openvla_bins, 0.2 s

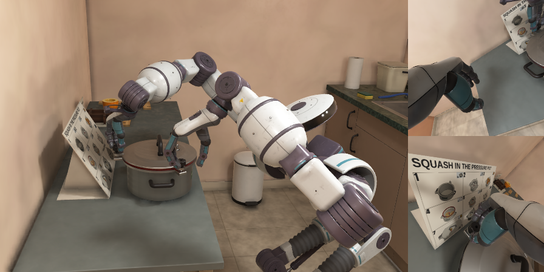R -332 36 1557, -4 94 34, -55 -31 78, 33, tips 20 31 153, 34 85 154, 9 83 154. L -46 74 1195, -4 94 34, 98 -2 18, 47, tips 22 -24 153, 34 -91 155, 9 -91 154. Base. Camera 762, 4 -94 -34

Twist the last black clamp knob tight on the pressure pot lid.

128 128 127 127 130 129 85 129 127 127 128 128 128 128 128 128 128 128 128 128 128 128 101 128 128 128 128 128 128 128 128 128 128 128 128
